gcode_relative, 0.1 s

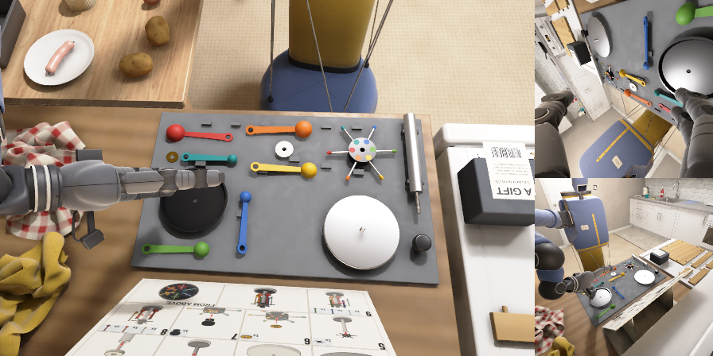R 857 -155 1023, -43 68 -59, -12 -69 -71, 148, tips 0 -86 177, 15 85 178, -15 84 178. Base. Camera 1040 48 1555, -37 -12 -92, -21 98 -5

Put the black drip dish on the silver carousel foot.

G91 G1 X-0.3 Y-3.9 Z-11.1 A-5.9 B-2.0 C-2.6 S148.1
M100 (base) -0.1 -0.1 -0.1
